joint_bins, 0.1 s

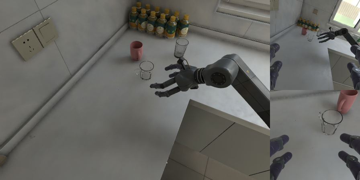R joints -29 31 49 123 -127 67 -97, 529 -533 119, 74 -11 -66, -15 -99 0, 112, tips 22 -66 176, 22 65 176, -22 65 176, -22 -65 176. L joints 32 28 -8 91 -73 88 -132, 614 89 320, 2 -98 -22, -95 -8 30, 151, tips 22 88 176, 22 -88 176, -22 -88 176, -22 88 176. Torso joints 580. Camera 429 -50 686, 27 -53 -80, -89 -46 0

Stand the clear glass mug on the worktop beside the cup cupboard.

133 134 125 116 133 125 121 195 128 128 128 128 128 128 128 128 128 128 128 128 128 128 128 128 128 128 128 255 128 128 128 128 128 128 128 128 128 128 128 128 128
